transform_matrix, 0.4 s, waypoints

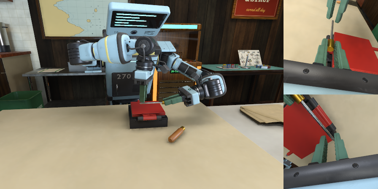R 563 -28 147, -2 -4 -100, 87 -49 1, 16. L 574 72 128, -10 -96 -26, -99 11 0, 15. Base. Camera 1166 -177 373, -92 22 -32, 23 97 0
right matrix: 0.488 0.873 -0.015 0.563 0.872 -0.488 -0.042 -0.028 -0.044 0.007 -0.999 0.147; gripper: 0.016
left matrix: -0.025 -0.994 -0.104 0.574 -0.256 0.107 -0.961 0.072 0.966 0.002 -0.257 0.128; gripper: 0.015
base: 0.000 0.000 0.000

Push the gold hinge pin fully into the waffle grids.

right matrix: 0.694 0.720 -0.016 0.562 0.719 -0.694 -0.032 -0.037 -0.034 0.011 -0.999 0.135; gripper: 0.012
left matrix: -0.022 -0.994 -0.111 0.577 -0.264 0.113 -0.958 0.096 0.964 0.009 -0.264 0.116; gripper: 0.000
